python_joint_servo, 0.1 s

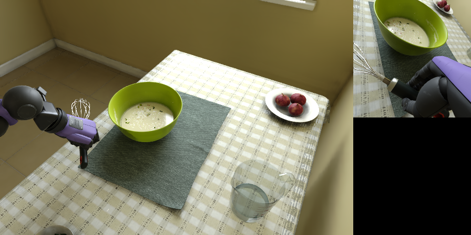R joints 32 9 91 -9 -75 24, 446 -230 94, -5 25 -97, 72 -66 -21, 14, tips 15 31 122, 23 60 122, 7 60 123, -8 28 65, -17 31 57. Torso joints 360. Base. Camera 198 -707 671, 60 36 -72, 51 -86 0
arm.servo_j([0.567, 0.159, 1.594, -0.163, -1.301, 0.411])
arm.gripper.move(0.014)
arm.move_thumb(0.015, 0.031, 0.122)
arm.move_index(0.023, 0.060, 0.122)
arm.move_middle(0.007, 0.060, 0.123)
arm.move_ring(-0.008, 0.028, 0.065)
arm.move_little(-0.017, 0.031, 0.057)
torso.move(0.360)
base.move(0.000, 0.000, 0.000)

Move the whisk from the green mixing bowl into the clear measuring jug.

arm.servo_j([0.566, 0.160, 1.592, -0.166, -1.301, 0.414])
arm.gripper.move(0.000)
arm.move_thumb(0.017, 0.050, 0.115)
arm.move_index(0.022, 0.053, 0.121)
arm.move_middle(0.006, 0.052, 0.120)
arm.move_ring(-0.008, 0.028, 0.064)
arm.move_little(-0.016, 0.031, 0.058)
